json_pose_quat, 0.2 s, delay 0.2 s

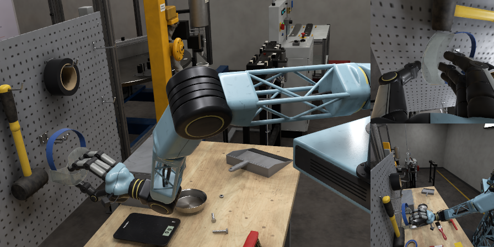R 626 675 1272, 71 69 14, -12 -9 99, 36, tips 0 -37 176, 30 35 178, 0 22 178, -30 35 178. Camera -595 848 1883, 85 -37 -37, -43 -90 -8
{"arm": {"position": [0.626, 0.675, 1.272], "rotation": [0.301, 0.250, 0.605, 0.693], "gripper": 0.036, "thumb": [0.000, -0.037, 0.176], "index": [0.030, 0.035, 0.178], "middle": [0.000, 0.022, 0.178], "ring": [-0.030, 0.035, 0.178]}}

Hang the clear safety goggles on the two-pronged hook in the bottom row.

{"arm": {"position": [0.628, 0.678, 1.253], "rotation": [0.301, 0.252, 0.600, 0.697], "gripper": 0.021, "thumb": [0.000, -0.024, 0.173], "index": [0.030, 0.028, 0.177], "middle": [0.000, 0.014, 0.176], "ring": [-0.030, 0.028, 0.177]}}
